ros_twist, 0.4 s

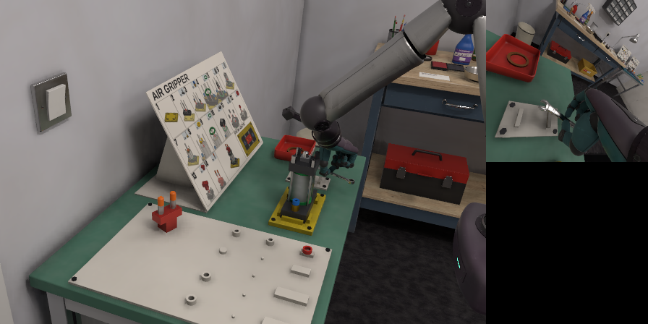R 445 -191 31, -3 -4 -100, -42 -91 5, 1, tips 18 34 107, 19 55 108, 7 44 64, -10 42 58, -22 41 52. Base. Camera 344 881 588, 27 -85 -46, -94 -33 6

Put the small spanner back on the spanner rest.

twist: {linear: {x: 0.077, y: -0.007, z: -0.001}, angular: {x: 0.01, y: -0.01, z: 0.57}}
gripper: {position: 0.000}
thumb: {thumb_x: 0.000, thumb_y: 0.000, thumb_z: 0.000}
index: {index_x: 0.000, index_y: 0.000, index_z: 0.000}
middle: {middle_x: 0.000, middle_y: 0.000, middle_z: 0.000}
ring: {ring_x: 0.000, ring_y: 0.000, ring_z: 0.000}
little: {little_x: 0.000, little_y: 0.000, little_z: 0.000}
cmd_vel: {linear: {x: 0.000, y: 0.000}, angular: {z: 0.000}}
